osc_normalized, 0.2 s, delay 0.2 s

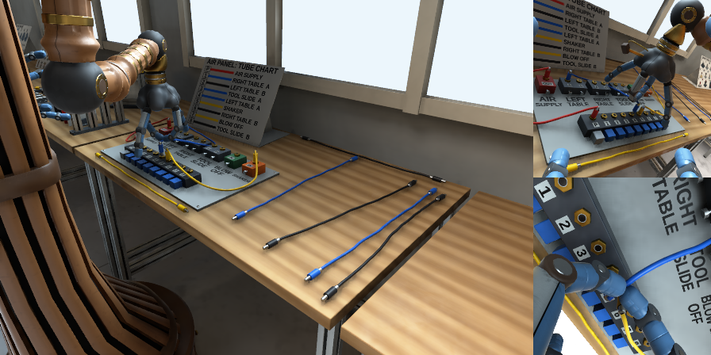R 325 19 92, 0 0 -100, 39 -92 0, 0, tips 0 -9 166, 121 0 175, 0 9 166, -121 0 174. L 122 297 244, 84 -55 2, -19 -26 95, 195, tips 0 110 179, 110 0 179, 0 -109 179, -109 0 179. Camera -220 -1006 505, 63 64 -44, 72 -70 0

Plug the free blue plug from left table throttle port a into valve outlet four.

[-0.001, -0.003, -0.013, 0.000, 0.000, 0.000, 1.00, 0.000, 0.000, 0.000, 0.000, 0.000, 0.000, 0.000, 0.000, 0.000, 0.000, 0.000, 0.000, 0.000, 0.000, 0.000, 0.000, 0.000, 0.000, -1.00, 0.000, 0.000, 0.000, 0.000, 0.000, 0.000, 0.000, 0.000, 0.000, 0.000, 0.000, 0.000]
